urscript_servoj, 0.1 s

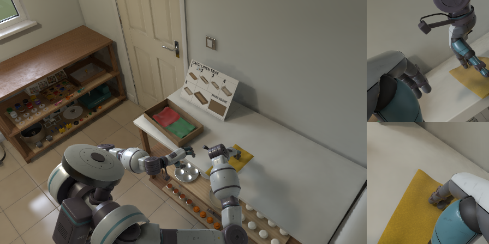R joints 97 39 -61 100 39 -81 55, 852 -139 819, 2 0 -100, 100 -4 2, 119, tips 21 -14 152, 30 130 154, 6 131 154. L joints 77 36 -59 136 -6 -87 64, 673 22 873, 55 -6 -83, -83 8 -56, 61, tips 21 -17 153, 30 -99 155, 6 -99 154. Torso joints 308. Base. Camera -57 -802 2293, 47 53 -71, 71 -70 -6
servoj([1.6997, 0.6738, -1.0721, 1.7499, 0.6882, -1.4214, 0.9564]) # right
rq_move(0) # right
set_thumb([0.021, -0.014, 0.152]) # right
set_index([0.030, 0.130, 0.154]) # right
set_middle([0.006, 0.131, 0.154]) # right
servoj([1.3466, 0.6336, -1.0354, 2.3803, -0.1043, -1.5185, 1.1085]) # left
rq_move(123) # left
set_thumb([0.021, -0.017, 0.153]) # left
set_index([0.030, -0.099, 0.155]) # left
set_middle([0.006, -0.099, 0.154]) # left
set_torso([0.308])
set_base([0.000, 0.000, 0.0000])

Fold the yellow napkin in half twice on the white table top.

servoj([1.6916, 0.6811, -1.0712, 1.7667, 0.6878, -1.4270, 0.9639]) # right
set_thumb([0.022, -0.015, 0.152]) # right
set_middle([0.006, 0.130, 0.155]) # right
rq_move(122) # left
set_thumb([0.021, -0.018, 0.153]) # left
set_middle([0.005, -0.100, 0.154]) # left
set_base([0.000, 0.000, 0.0003])
